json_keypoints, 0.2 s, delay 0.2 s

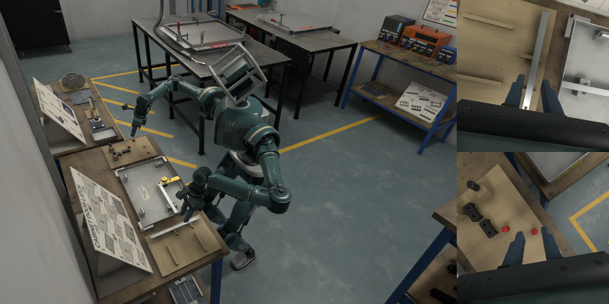R 440 -415 69, 34 -17 -92, -44 -90 0, 30. L 467 263 68, 39 -2 -92, -4 -100 1, 30. Base. Camera 813 1014 1055, -46 -64 -62, -83 55 5
{"right": {"points": [398.5, -395.0, 180.1, 450.9, -392.9, 69.3, 429.0, -438.0, 69.4]}, "left": {"points": [419.9, 265.4, 178.7, 466.0, 237.7, 68.5, 468.1, 287.9, 68.2]}, "base": [0.0, 0.0, 0.000]}

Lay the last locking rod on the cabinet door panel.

{"right": {"points": [398.6, -395.0, 180.1, 450.9, -393.0, 69.3, 429.0, -438.0, 69.4]}, "left": {"points": [422.8, 264.6, 163.8, 468.7, 237.0, 53.5, 471.0, 287.2, 53.3]}, "base": [-0.2, 0.0, 0.000]}
